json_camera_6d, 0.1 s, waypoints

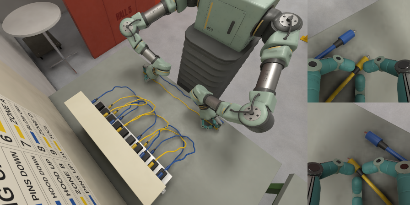R -51 -202 1056, -45 -4 89, 56 77 32, 17, tips 0 -16 132, 16 6 132, -16 6 132. L 347 137 857, 49 76 42, 50 14 -85, 18, tips 0 16 132, 16 -6 132, -16 -6 132. Base. Camera 839, -3 -48 -88
{"right": {"position": [-0.051, -0.202, 1.056], "rotation": [0.696, -0.642, 0.321, 0.558, 0.766, 0.320], "gripper": 0.017, "thumb": [0.000, -0.016, 0.132], "index": [0.016, 0.006, 0.132], "middle": [-0.016, 0.006, 0.132]}, "left": {"position": [0.347, 0.137, 0.857], "rotation": [0.710, -0.630, 0.315, 0.503, 0.141, -0.853], "gripper": 0.018, "thumb": [0.000, 0.016, 0.132], "index": [0.016, -0.006, 0.132], "middle": [-0.016, -0.006, 0.132]}, "base": [0.000, 0.000, 0.000]}

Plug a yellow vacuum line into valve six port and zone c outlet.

{"right": {"position": [-0.052, -0.202, 1.060], "rotation": [0.698, -0.642, 0.318, 0.555, 0.765, 0.327], "gripper": 0.008, "thumb": [0.000, -0.011, 0.132], "index": [0.010, 0.006, 0.133], "middle": [-0.012, 0.007, 0.133]}, "left": {"position": [0.349, 0.139, 0.860], "rotation": [0.709, -0.632, 0.313, 0.498, 0.135, -0.857], "gripper": 0.008, "thumb": [0.000, 0.011, 0.133], "index": [0.010, -0.006, 0.133], "middle": [-0.010, -0.006, 0.133]}, "base": [0.000, 0.000, 0.001]}
